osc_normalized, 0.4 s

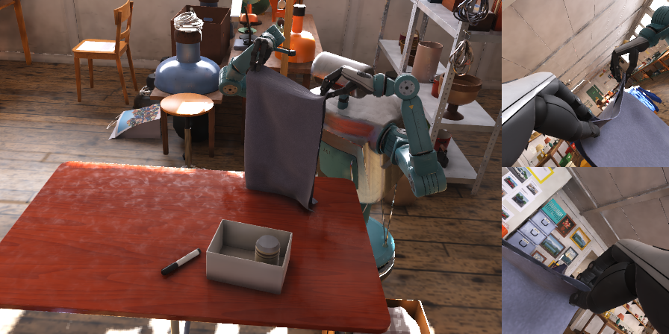R 571 -99 1188, 69 37 -62, 54 29 79, 1, tips 16 33 125, 23 50 125, 5 49 126. L 519 146 1174, 40 -62 -68, -36 57 -74, 0, tips 14 -37 126, 20 -51 126, 4 -52 126. Camera 1559 921 1684, -59 -61 -52, -74 67 5

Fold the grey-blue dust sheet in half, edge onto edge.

[0.334, 0.075, -0.291, -0.060, 0.124, -0.065, 1.00, 0.000, 0.000, 0.000, 0.000, 0.000, 0.000, 0.000, 0.000, 0.000, 0.332, 0.071, -0.291, 0.081, 0.062, 0.039, 1.00, 0.000, 0.000, 0.000, 0.000, 0.000, 0.000, 0.000, 0.000, 0.000]
